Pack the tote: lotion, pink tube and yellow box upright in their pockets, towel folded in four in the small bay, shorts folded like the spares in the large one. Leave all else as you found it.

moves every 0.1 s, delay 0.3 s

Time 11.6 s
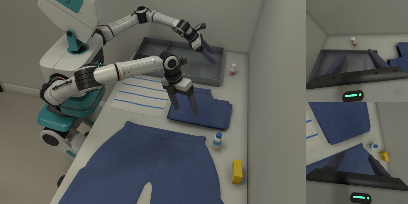C543 R542709460535594493567470432092e448648438 L592720579572569496495500400085e488681631

R515509492506515494496e504509495 L510504501500500497495
R515508492506515494500 L510504502500499497500
R515508493507515494500 L510505502500499497500
R515509493507515494500e504508496 L510505502
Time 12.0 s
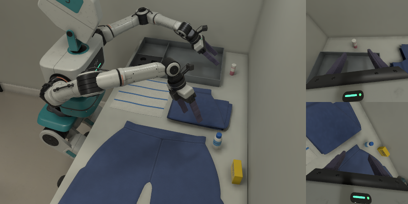C543 R549713456541591492547472416088e450651436 L597722580574567496495500400080e489683630

R515509492507515494496e505512493 L511504502500500498495
R515508492508514494500 L510504501500500497500
R515508492508514493500 L510505502500500497500
R515508492508514493500 L510504502500500498500
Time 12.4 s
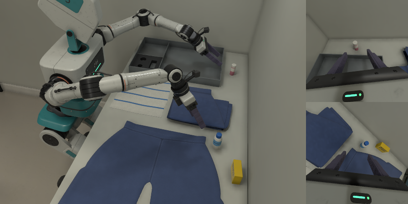C543 R555717453547588491524478405084e452655435 L601724581577564497496500400075e490684629

R515508492508514494497 L510504502500500498496
R514508493508513495500 L509504501500500497500
R512507495507511495500e504512496 L508504502
R509504496505507496500 L506502502499499498500
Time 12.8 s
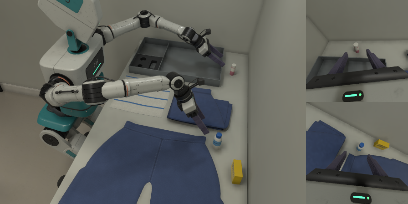C543 R562721449554584491501489401081e454659434 L606726581579561497496501400071e491686627

R505503496504505497500 L504501500
R502501499
hold
hold
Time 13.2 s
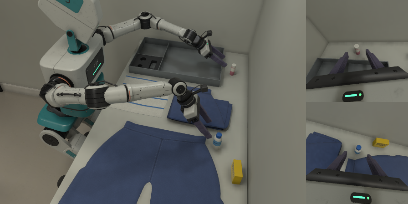C543 R567723447558581491486499401081e456663433 L609728582581559497497500400071e492687626

hold
hold
L499500501
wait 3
R503504499500500500497 L504503500501500500497
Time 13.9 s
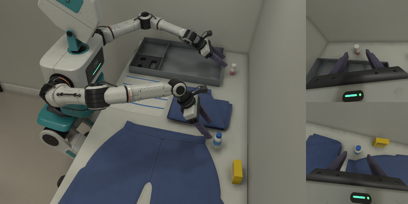C543 R567723447558581491485500401081e455663432 L609728582581559497497500400071e492688626

R507509498500500500493 L509507500501500500493
R511516498 L514512499
R514520497500500500489 L519514499500501500492
R517523496 L522516499
